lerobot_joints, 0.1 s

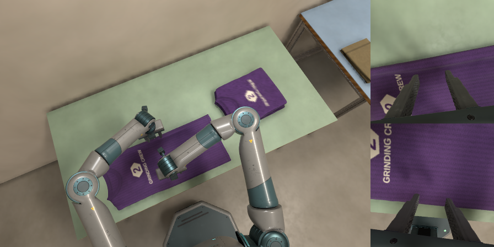R joints 103 18 -102 121 -83 77 -77, 457 -16 104, 0 0 -100, -4 -100 0, 56. L joints 106 9 -114 78 -70 73 60, 671 9 106, 0 1 -100, -4 -100 -1, 56. Torso joints 635. Base. Camera 298 -48 1234, 32 -10 -94, -40 -92 -3
{"right_j1.pos": 103.3, "right_j2.pos": 18.3, "right_j3.pos": -102.5, "right_j4.pos": 120.6, "right_j5.pos": -83.3, "right_j6.pos": 76.8, "right_j7.pos": -77.5, "right_grip.pos": 44, "left_j1.pos": 105.9, "left_j2.pos": 9.4, "left_j3.pos": -114.3, "left_j4.pos": 77.9, "left_j5.pos": -69.9, "left_j6.pos": 73.2, "left_j7.pos": 59.7, "left_grip.pos": 44, "t1.pos": 634.8, "forward.pos": 0.0, "left.pos": 0.0, "turn_left.pos": 0.0}

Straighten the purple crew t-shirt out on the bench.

{"right_j1.pos": 103.0, "right_j2.pos": 16.5, "right_j3.pos": -102.0, "right_j4.pos": 120.6, "right_j5.pos": -83.5, "right_j6.pos": 76.8, "right_j7.pos": -78.6, "right_grip.pos": 44, "left_j1.pos": 105.8, "left_j2.pos": 8.6, "left_j3.pos": -114.3, "left_j4.pos": 77.5, "left_j5.pos": -69.7, "left_j6.pos": 72.7, "left_j7.pos": 62.7, "left_grip.pos": 44, "t1.pos": 634.8, "forward.pos": -0.1, "left.pos": 0.0, "turn_left.pos": 0.0}
